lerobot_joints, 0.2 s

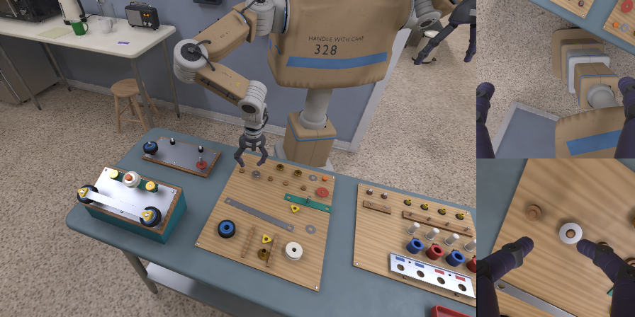R joints 76 55 -108 122 -69 -23 65, 257 -324 952, -1 0 -100, 1 100 0, 45, tips 0 -31 146, 0 30 146. L joints 147 28 -101 116 -83 52 -94, 283 201 1341, 0 0 -100, 0 -100 0, 126, tips 0 75 146, 0 -74 147. Torso joints 674. Base. Camera 915 -449 1653, -70 8 -71, 11 99 0
{"right_j1.pos": 75.7, "right_j2.pos": 54.5, "right_j3.pos": -108.2, "right_j4.pos": 122.2, "right_j5.pos": -68.5, "right_j6.pos": -22.5, "right_j7.pos": 65.3, "right_grip.pos": 36, "right_thumb_x.pos": 0.0, "right_thumb_y.pos": -31.4, "right_thumb_z.pos": 145.9, "right_index_x.pos": 0.0, "right_index_y.pos": 30.1, "right_index_z.pos": 146.4, "left_j1.pos": 147.2, "left_j2.pos": 27.7, "left_j3.pos": -101.5, "left_j4.pos": 115.5, "left_j5.pos": -83.2, "left_j6.pos": 52.0, "left_j7.pos": -94.2, "left_grip.pos": 100, "left_thumb_x.pos": 0.0, "left_thumb_y.pos": 74.6, "left_thumb_z.pos": 146.0, "left_index_x.pos": 0.0, "left_index_y.pos": -74.0, "left_index_z.pos": 146.6, "t1.pos": 674.4, "forward.pos": 0.0, "left.pos": 0.0, "turn_left.pos": 0.0}

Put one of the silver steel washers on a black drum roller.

{"right_j1.pos": 73.7, "right_j2.pos": 50.4, "right_j3.pos": -108.2, "right_j4.pos": 119.7, "right_j5.pos": -67.5, "right_j6.pos": -24.3, "right_j7.pos": 66.2, "right_grip.pos": 36, "right_thumb_x.pos": 0.0, "right_thumb_y.pos": -31.6, "right_thumb_z.pos": 145.9, "right_index_x.pos": 0.0, "right_index_y.pos": 30.4, "right_index_z.pos": 146.5, "left_j1.pos": 147.2, "left_j2.pos": 27.8, "left_j3.pos": -101.5, "left_j4.pos": 115.5, "left_j5.pos": -83.2, "left_j6.pos": 52.0, "left_j7.pos": -94.2, "left_grip.pos": 100, "left_thumb_x.pos": 0.0, "left_thumb_y.pos": 74.6, "left_thumb_z.pos": 146.0, "left_index_x.pos": 0.0, "left_index_y.pos": -74.0, "left_index_z.pos": 146.6, "t1.pos": 674.5, "forward.pos": 0.0, "left.pos": 0.0, "turn_left.pos": 0.0}
